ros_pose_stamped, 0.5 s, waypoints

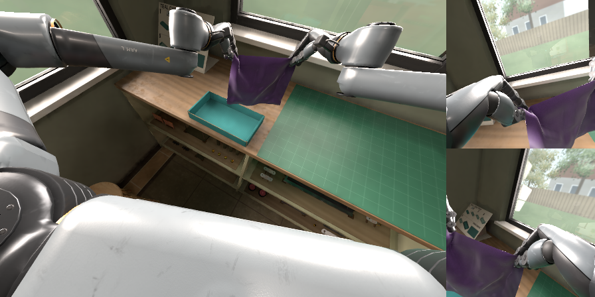R 656 -133 1133, 31 43 -85, 94 0 34, 0, tips 15 39 125, 24 52 125, 6 52 127, -13 48 121. L 661 71 1131, 31 -42 -85, -94 0 -34, 0, tips 15 -38 124, 24 -49 125, 6 -50 125, -13 -47 121. Base. Head 10 60. Camera 115 10 1417, 49 9 -87, 17 -98 0
right_pose: {position: {x: 0.6560, y: -0.1331, z: 1.1334}, orientation: {x: -0.652, y: -0.707, z: -0.272, w: 0.032}}
right_gripper: {position: 0.0000}
right_thumb: {thumb_x: 0.0151, thumb_y: 0.0392, thumb_z: 0.1253}
right_index: {index_x: 0.0239, index_y: 0.0517, index_z: 0.1252}
right_middle: {middle_x: 0.0056, middle_y: 0.0524, middle_z: 0.1265}
right_ring: {ring_x: -0.0126, ring_y: 0.0480, ring_z: 0.1212}
left_pose: {position: {x: 0.6610, y: 0.0715, z: 1.1307}, orientation: {x: 0.655, y: -0.705, z: 0.268, w: 0.032}}
left_gripper: {position: 0.0000}
left_thumb: {thumb_x: 0.0149, thumb_y: -0.0383, thumb_z: 0.1241}
left_index: {index_x: 0.0237, index_y: -0.0495, index_z: 0.1246}
left_middle: {middle_x: 0.0056, middle_y: -0.0500, middle_z: 0.1248}
left_ring: {ring_x: -0.0126, ring_y: -0.0472, ring_z: 0.1209}
base: {forward: 0.0000, left: 0.0000, turn_left: 0.000}
head: {pan: 0.175, tilt: 1.048}

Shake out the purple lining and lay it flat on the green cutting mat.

right_pose: {position: {x: 0.6565, y: -0.1322, z: 1.1333}, orientation: {x: -0.652, y: -0.707, z: -0.272, w: 0.032}}
right_thumb: {thumb_x: 0.0184, thumb_y: 0.0619, thumb_z: 0.1176}
right_index: {index_x: 0.0228, index_y: 0.0419, index_z: 0.1211}
right_middle: {middle_x: 0.0056, middle_y: 0.0441, middle_z: 0.1226}
right_ring: {ring_x: -0.0132, ring_y: 0.0492, ring_z: 0.1211}
left_pose: {position: {x: 0.6616, y: 0.0723, z: 1.1303}, orientation: {x: 0.655, y: -0.705, z: 0.268, w: 0.032}}
left_thumb: {thumb_x: 0.0181, thumb_y: -0.0556, thumb_z: 0.1181}
left_index: {index_x: 0.0228, index_y: -0.0399, index_z: 0.1208}
left_middle: {middle_x: 0.0056, middle_y: -0.0454, middle_z: 0.1224}
left_ring: {ring_x: -0.0122, ring_y: -0.0472, ring_z: 0.1209}
base: {forward: -0.0030, left: 0.0004, turn_left: -0.267}
head: {pan: 0.172, tilt: 1.046}
